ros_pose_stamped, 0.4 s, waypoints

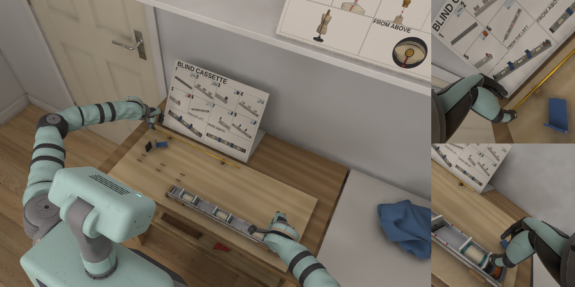R 457 -261 101, 0 23 -97, 100 0 0, 24, tips 13 14 104, 13 65 105, 6 36 61. L 661 345 68, 0 0 -100, -100 1 0, 33, tips 13 -16 105, 18 -61 105, 3 -62 105. Base. Camera -39 -340 1128, 54 31 -78, 50 -87 0
right_pose: {position: {x: 0.4574, y: -0.2614, z: 0.1013}, orientation: {x: -0.702, y: -0.702, z: -0.082, w: 0.084}}
right_gripper: {position: 0.0238}
right_thumb: {thumb_x: 0.0129, thumb_y: 0.0142, thumb_z: 0.1043}
right_index: {index_x: 0.0127, index_y: 0.0650, index_z: 0.1050}
right_middle: {middle_x: 0.0055, middle_y: 0.0360, middle_z: 0.0607}
left_pose: {position: {x: 0.6613, y: 0.3445, z: 0.0685}, orientation: {x: -0.705, y: 0.709, z: -0.002, w: 0.001}}
left_gripper: {position: 0.0334}
left_thumb: {thumb_x: 0.0125, thumb_y: -0.0156, thumb_z: 0.1045}
left_index: {index_x: 0.0175, index_y: -0.0615, index_z: 0.1052}
left_middle: {middle_x: 0.0031, middle_y: -0.0618, middle_z: 0.1050}
base: {forward: 0.0000, left: 0.0000, turn_left: 0.000}

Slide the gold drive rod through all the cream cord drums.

right_pose: {position: {x: 0.5209, y: -0.1572, z: 0.0989}, orientation: {x: -0.704, y: -0.705, z: -0.056, w: 0.058}}
right_gripper: {position: 0.0235}
right_thumb: {thumb_x: 0.0129, thumb_y: 0.0144, thumb_z: 0.1043}
right_index: {index_x: 0.0127, index_y: 0.0649, index_z: 0.1050}
right_middle: {middle_x: 0.0055, middle_y: 0.0363, middle_z: 0.0627}
left_pose: {position: {x: 0.6634, y: 0.3443, z: 0.0667}, orientation: {x: -0.705, y: 0.709, z: 0.000, w: 0.000}}
left_gripper: {position: 0.0223}
left_thumb: {thumb_x: 0.0125, thumb_y: -0.0202, thumb_z: 0.1045}
left_index: {index_x: 0.0175, index_y: -0.0583, index_z: 0.1052}
left_middle: {middle_x: 0.0034, middle_y: -0.0600, middle_z: 0.1050}
base: {forward: 0.0000, left: -0.0002, turn_left: -0.001}
